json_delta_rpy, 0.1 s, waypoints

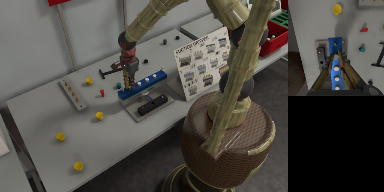R 491 162 149, 1 -1 -100, 99 -13 1, 18. Base. Camera -210 732 1018, 50 -47 -72, -69 -72 -1

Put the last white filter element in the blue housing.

{"arm": {"position": {"x": 0.2, "y": 0.1, "z": -3.2}, "rotation": {"roll": 0.6, "pitch": 0.3, "yaw": 0.3}, "grip": 0.11}, "base": {"forward": 0.5, "left": 0.7, "turn_left": 0.0}}
